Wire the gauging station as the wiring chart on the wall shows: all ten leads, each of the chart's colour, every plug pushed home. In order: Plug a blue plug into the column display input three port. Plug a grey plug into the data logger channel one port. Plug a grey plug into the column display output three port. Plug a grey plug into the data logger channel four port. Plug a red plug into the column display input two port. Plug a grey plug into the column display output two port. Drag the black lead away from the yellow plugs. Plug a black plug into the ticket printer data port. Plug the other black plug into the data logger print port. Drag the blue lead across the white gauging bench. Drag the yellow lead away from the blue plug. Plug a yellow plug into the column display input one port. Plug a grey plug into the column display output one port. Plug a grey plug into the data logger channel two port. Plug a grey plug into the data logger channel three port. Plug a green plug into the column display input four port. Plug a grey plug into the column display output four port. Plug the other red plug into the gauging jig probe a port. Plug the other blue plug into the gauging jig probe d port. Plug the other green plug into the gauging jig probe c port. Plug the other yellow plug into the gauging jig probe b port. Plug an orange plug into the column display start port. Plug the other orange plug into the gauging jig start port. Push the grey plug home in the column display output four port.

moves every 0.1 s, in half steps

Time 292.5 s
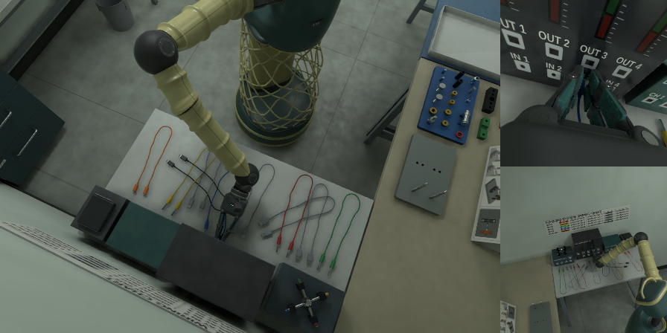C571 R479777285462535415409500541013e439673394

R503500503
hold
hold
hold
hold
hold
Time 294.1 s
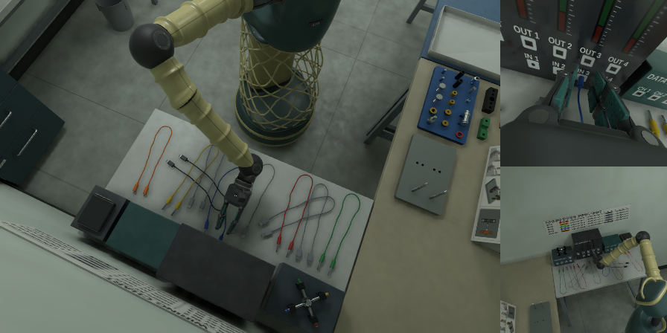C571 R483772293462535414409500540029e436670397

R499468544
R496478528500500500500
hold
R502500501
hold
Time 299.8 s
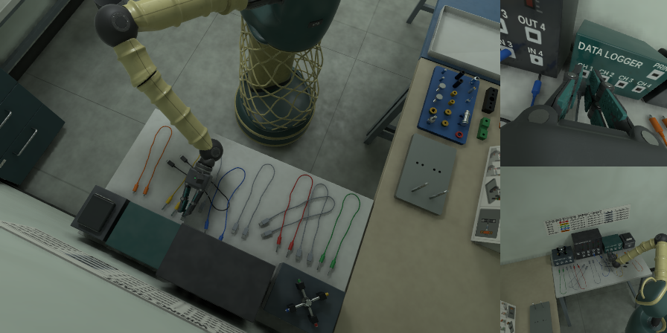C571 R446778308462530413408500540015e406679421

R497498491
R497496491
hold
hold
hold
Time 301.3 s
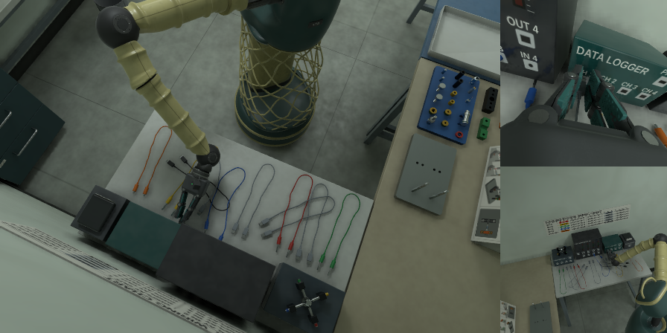C571 R444778303462530413408500540015e407679420

R501498498
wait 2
R497498495
R497498491
R495498488
R495498488
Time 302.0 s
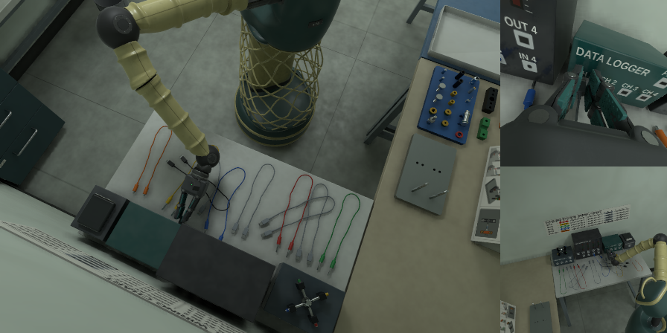C571 R443778302462531413408500540015e407679419

R494498486
R495498484
R496498486
hold
hold
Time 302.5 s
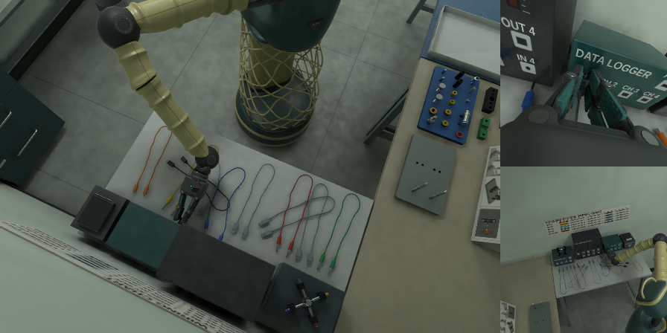C571 R443778301462531413408500540015e408679419

R495498488
hold
R496498486
hold
hold
R497500491
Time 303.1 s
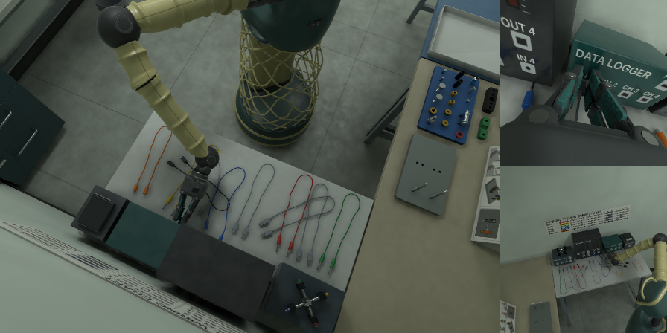C571 R443778301462532413408500540015e408679419

R499500496
R500498500
R503498505
hold
hold
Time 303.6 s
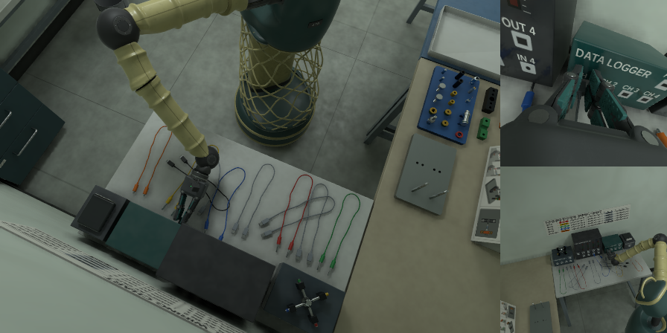C571 R443778301462530413408500540015e407679419

R503498503500500500514
hold
hold
hold
R501498502
R507492512e499492504
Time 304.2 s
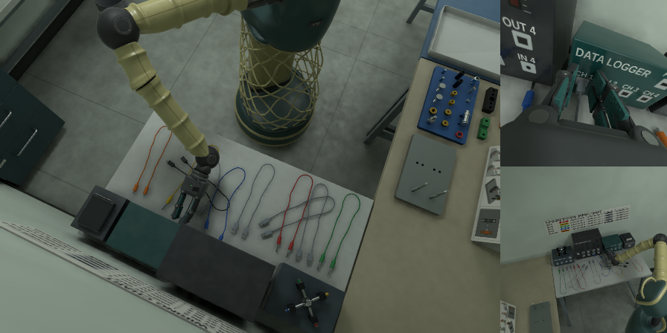C571 R443778301462530413408500540029e407679419

R511484524
R518476537
R519476539
R513484525
hold
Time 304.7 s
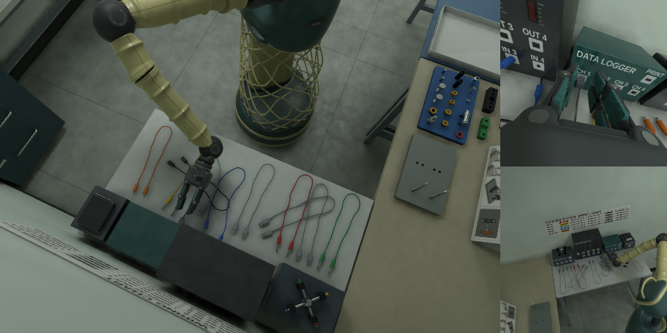C571 R447773309462530413408500540029e404677424

hold
hold
R514488521500498500500
R532480539502496499500
R541482544502490499500e492482520
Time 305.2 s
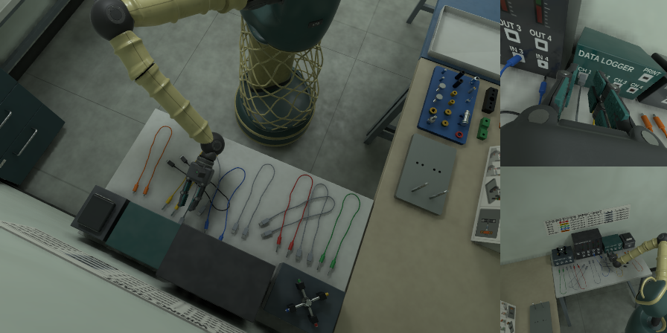C571 R450772313463531412408500539029e403676426

R543490536502486499500
R539500529504486499500
R533506523504486499500
R525510514502490499500
R517514507502494499500
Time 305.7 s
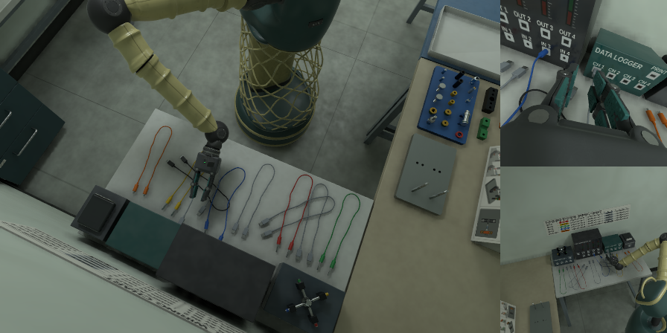C571 R459772320474534409404500528029e402674429

R511518499
R506522494500498500500
R500522492
R499518491
hold
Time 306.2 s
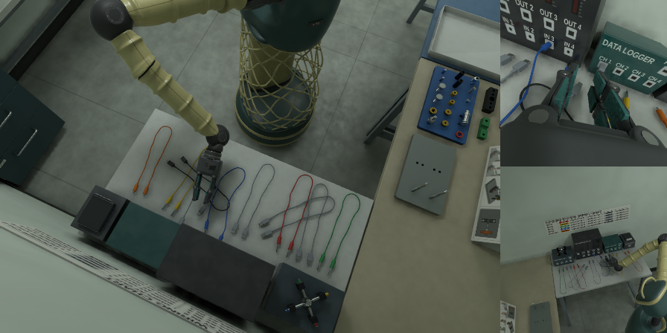C571 R460777319475534409403500526029e402678426

R502502501
R501500502
hold
R500500500500502500500
R501502496500508500500
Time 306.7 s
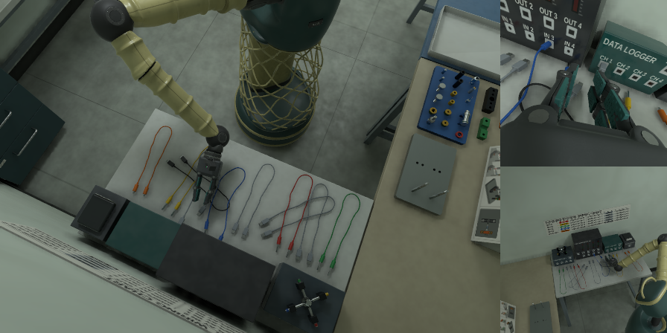C571 R460778319475534409404500527029e402679426

R503504490500514500500
R504506487500520500500
R505508485500524500500
R505508485500528500500
R504508487499528502500
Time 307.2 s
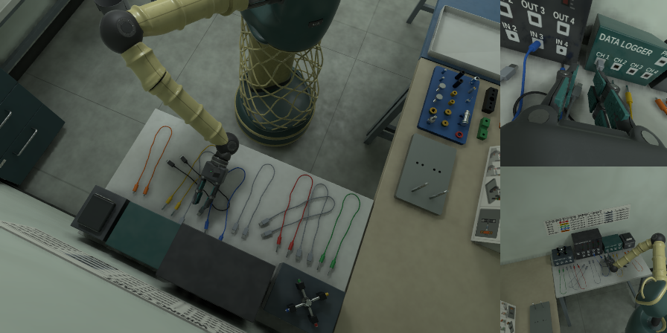C571 R460780315458534416410501545029e412678414

R504508489499524502500
R502510492500520500500
R502512494500514500500
R501516496
R501514498
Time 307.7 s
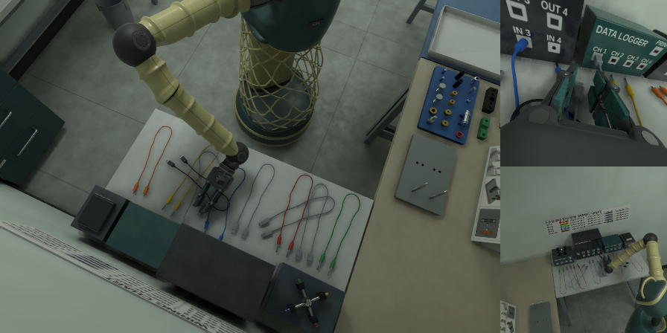C571 R461783313446534423418500558029e421679405

R501514502
R501510502
R502508501
R502504501
hold
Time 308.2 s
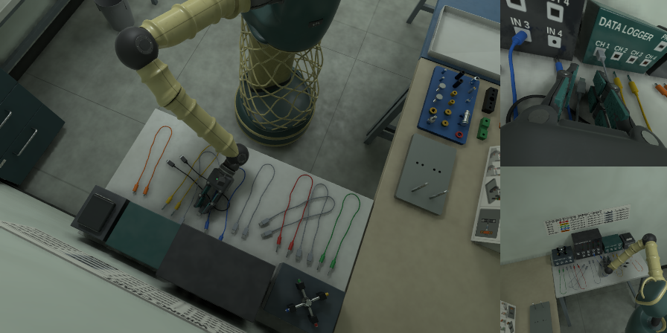C571 R461786313446534423418500558029e422680403

R502500501501500498478
hold
hold
hold
hold
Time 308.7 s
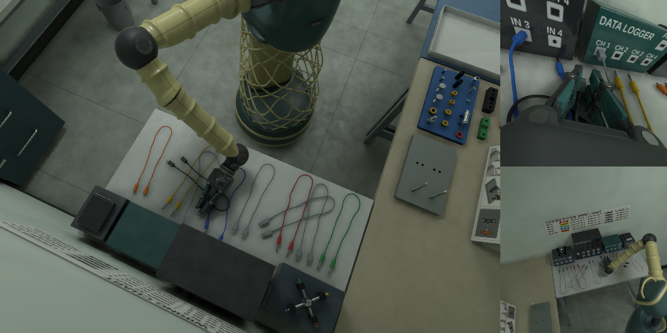C571 R461786313446534423418501558015e422681404

hold
hold
hold
R499484502
R499470502
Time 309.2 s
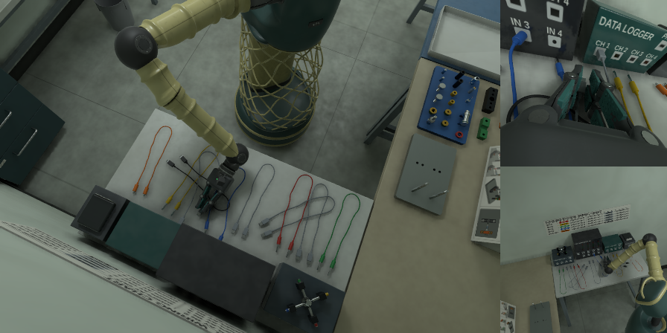C571 R461785313446534423418501558015e421680404

R502454501e491476516
R504448499499500502500
R511444491499498502500
R520448483499496502500
R534460471499492502500
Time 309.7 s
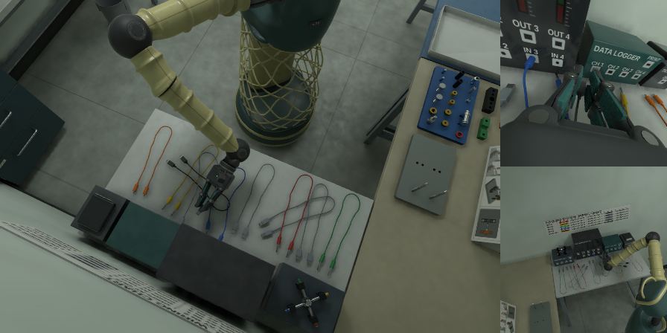C571 R463772311447534422417500556015e419674408

R547474462498488501500
R550484459498486501500
R547488462498488499500
R543488467500488500500
R540488471500488500500
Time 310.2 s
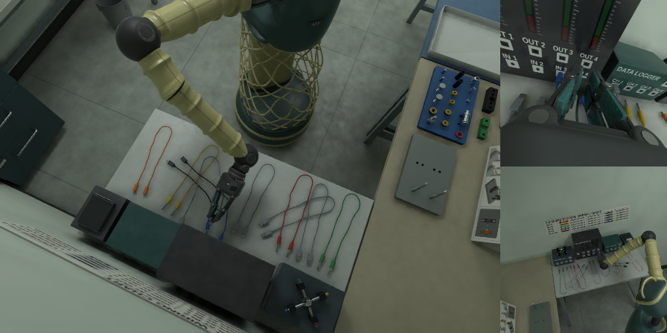C571 R475768301455533417412500547015e427671403

R537488469498490499500
R530490471498492499500e525490487
R520492475500492500500
R515492479
R506494481500498500500
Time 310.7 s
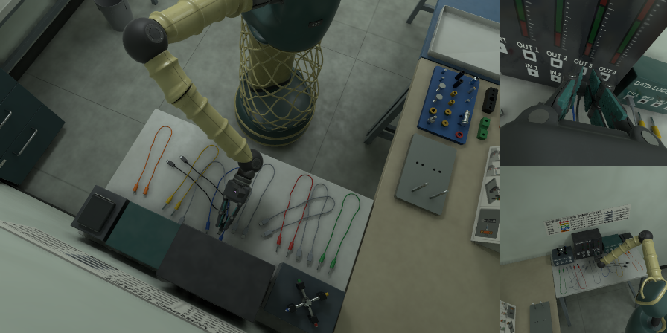C571 R482766293461532414409500541015e432669400

R500498481
R496500484
R497498491
R497498495
hold
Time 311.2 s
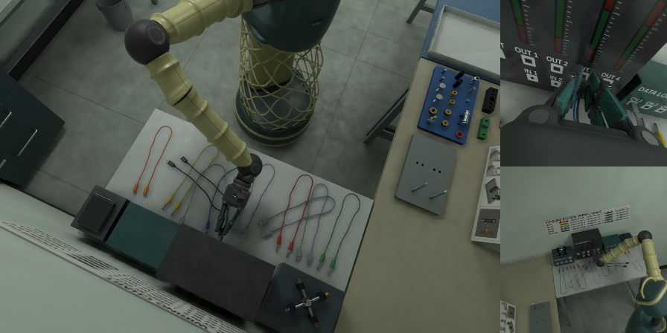C571 R481766290462532413409500541015e433669399

hold
hold
R499496496
R497496491
R497498489
R498500493
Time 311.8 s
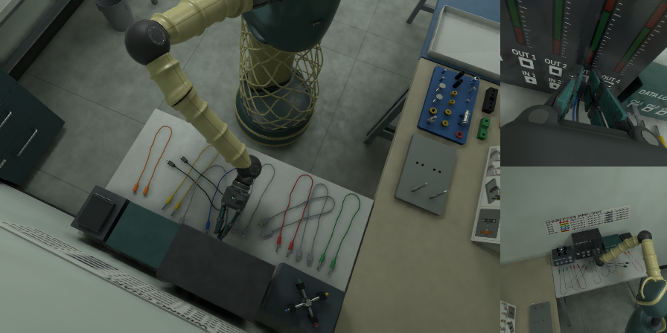C571 R480765288462532413409500541015e434669399

R498498493
R498496493
R499496496498500501500
hold
hold
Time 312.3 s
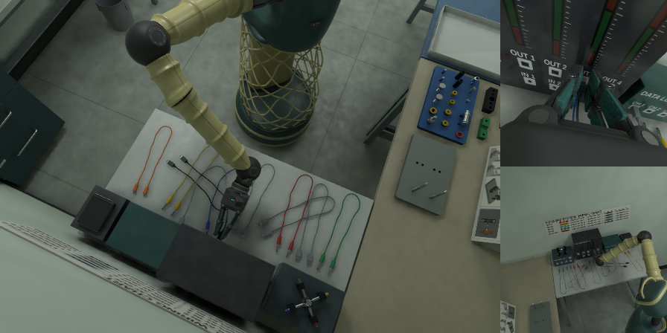C571 R480766287462532413409500540015e434669399

hold
hold
R499496498
R498496493
R497496491
R495496488
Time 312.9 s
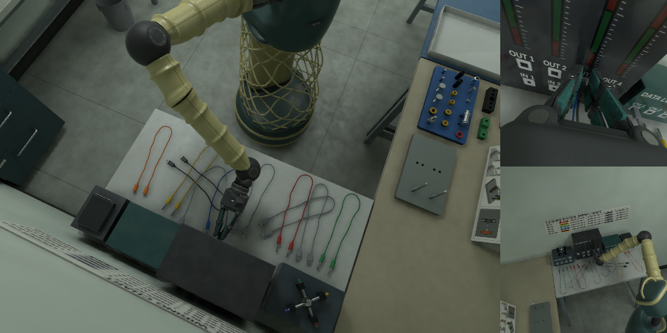C571 R480766286462532413409500540015e434670398

R496496486
R495496484
R493496483
R495496488
R495496488
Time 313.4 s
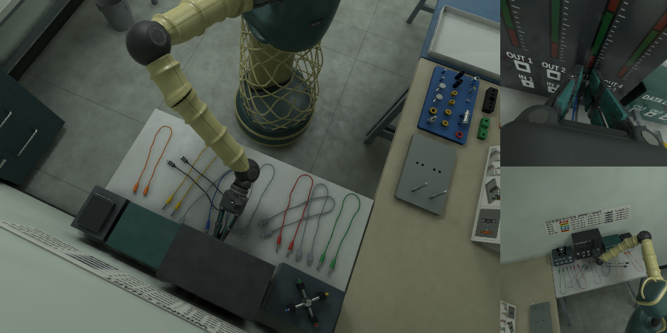C571 R479766285462533414408500540015e434670398

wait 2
R498496493
R499496496
R502496501
R503496505
hold
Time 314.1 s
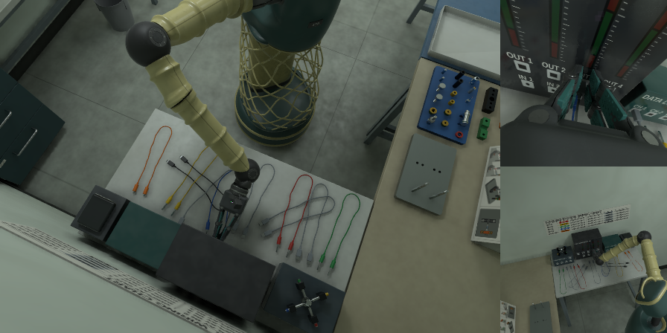C571 R479766285462532413408500540015e434670398

hold
R503494505500500500515
R503494505500500500514
hold
hold
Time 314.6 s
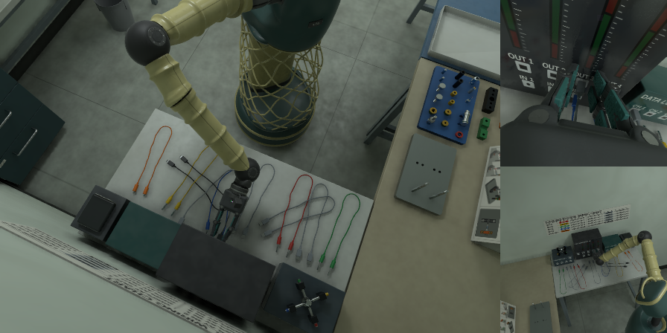C571 R479765285462532413408500540029e434670399

R505498506
R509490517
R514480529
R517474539
R515480532
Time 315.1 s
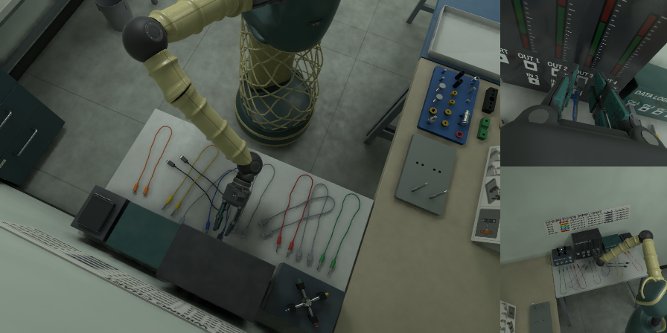C571 R482762291462532413408500540029e432668401

R508488515
R501498502
hold
hold
R523488515
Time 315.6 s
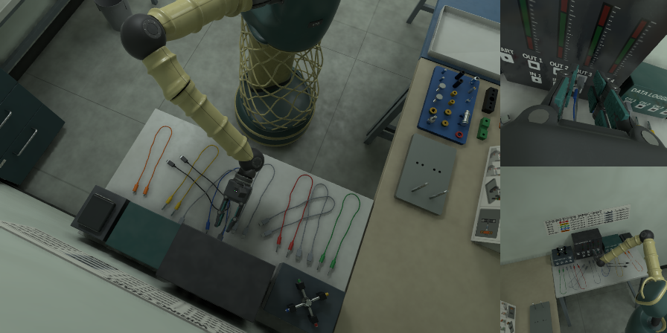C571 R483761293462532413408500540029e431667402

R544480526500502500500
R562482523502502501500e541476483
R568492510502502499500
R565502501502502499500
R553512497502502499500
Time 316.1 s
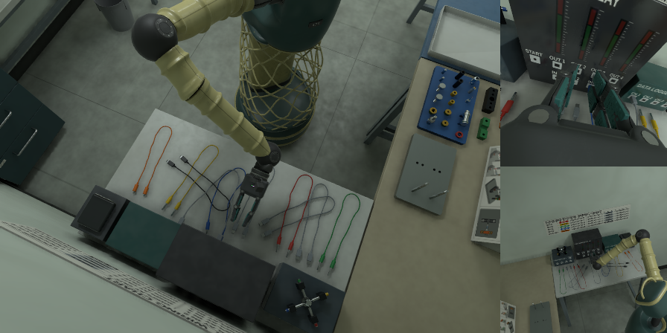C571 R498758297461533414409500541029e441663397

R537522497
R523530494
R511538493
R502546494
R497544495
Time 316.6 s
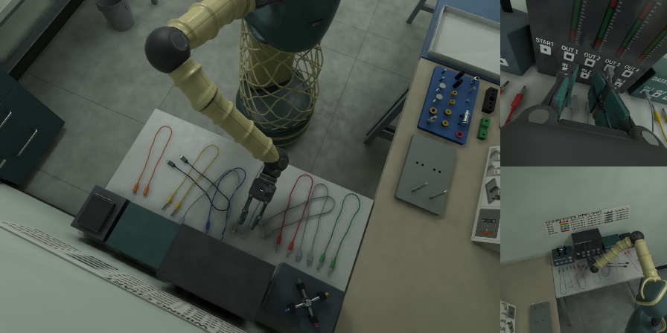C571 R503767295461534415409500542029e448667391

R495538494
R497530495
R499526496
R501524496
R501522498e511508491
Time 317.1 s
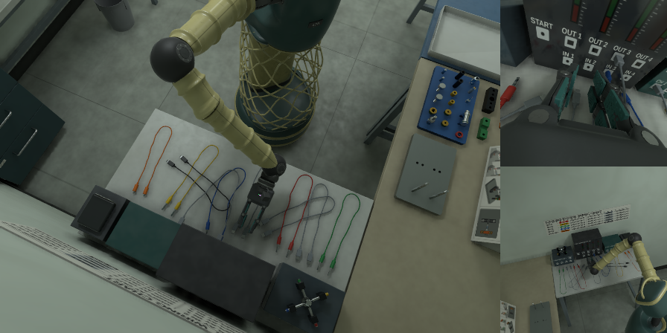C571 R502776294461534415409500542029e451673388

hold
R502502501
hold
hold
R500510500
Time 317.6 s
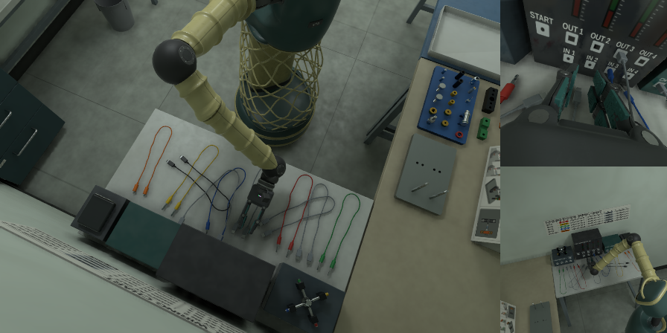C571 R502778293461534415409500542029e452673387

R498520499
R498526499500498500500
R500526500
R499522502
R500518500
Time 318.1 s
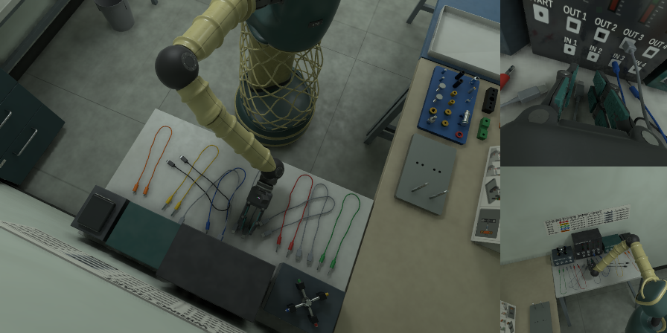C571 R502784293461534414409500541029e453677385

R501514498
R500510500
hold
hold
R502500501500498500478
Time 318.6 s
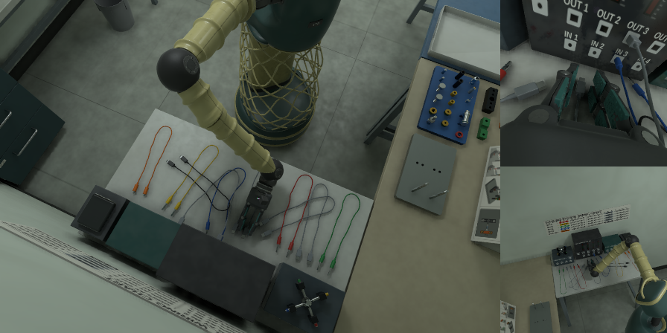C571 R502786293462534414409500541029e453678384

hold
hold
hold
hold
hold
R499484502
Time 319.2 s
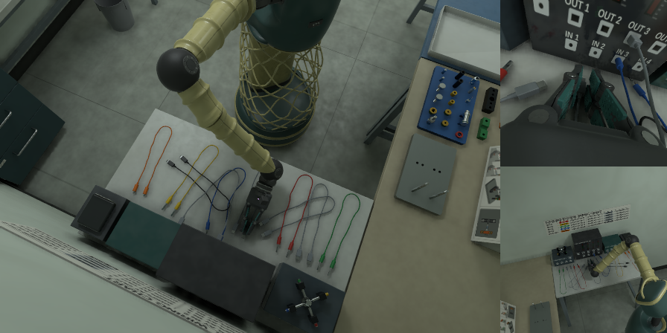C571 R502786293462534414408500540015e453678384

R499470502
R503458505
R505452512
R508456530
R512460550e488468517
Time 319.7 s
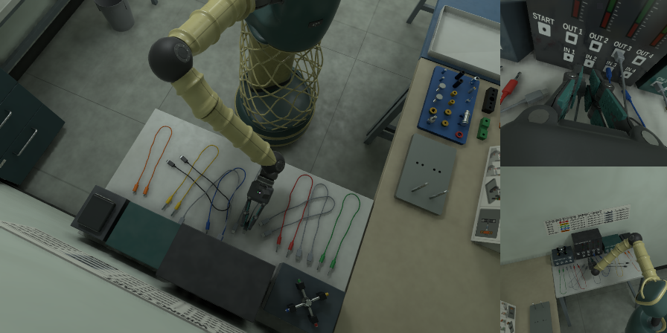C571 R503776297463534414408500540015e449672388

R514464569
R513466579
R503472580
R486478573
R460488563
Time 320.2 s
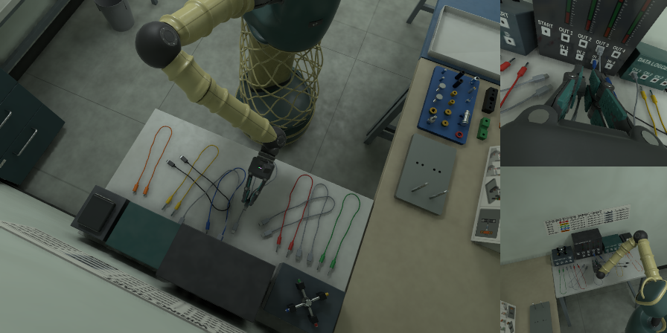C571 R502768317463534414408500540015e442666395

R437496556
R425498554e425504554
R423498554
R425496552
R425496552
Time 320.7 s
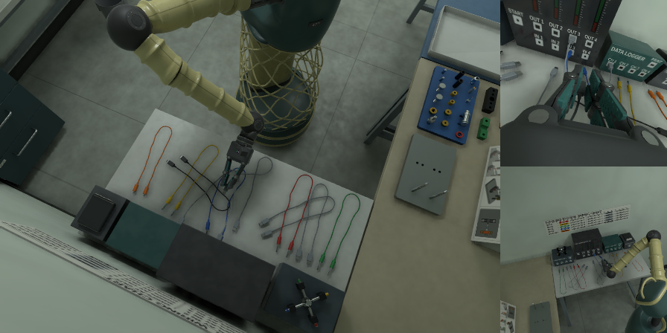C571 R482767332463534414408501540015e420668410

R425498546e423518573
R428500539
R427502528e461482559
R418504521e482458551
R412504515e494444546
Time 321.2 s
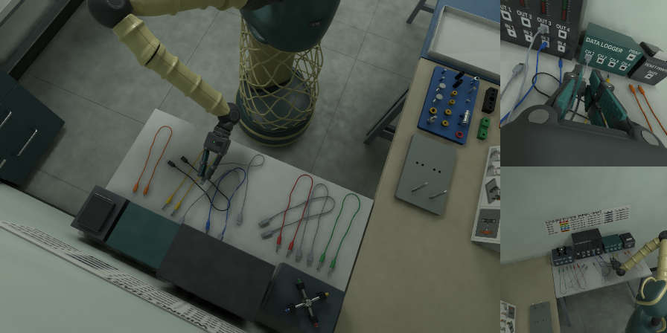C571 R461768340463534414408501539015e405667428

R410506514e524418524
R410506514e549404504
R415504512e534428511
R419504511e526448510
R419504511e530454505
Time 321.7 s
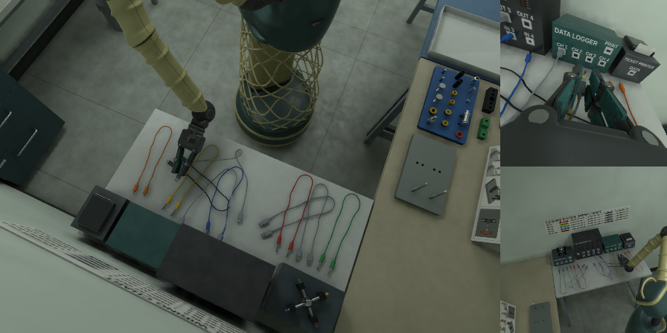C571 R437770343463534414408501540015e412649434

R429508499
R441510486
R449512474499502502500e493512496
R459516464
R467516458
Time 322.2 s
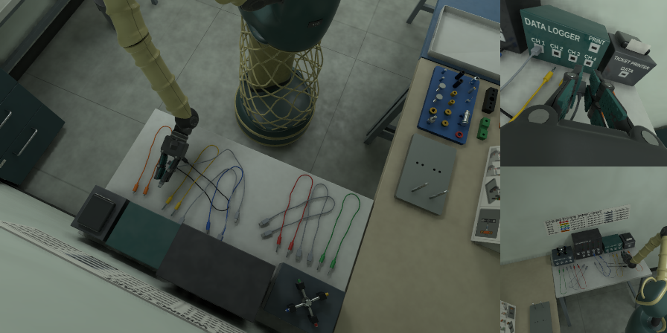C571 R423774336462534414409500541015e412648434

R471514460
R473512465498500501500
R475510467
R478508468
R483504472
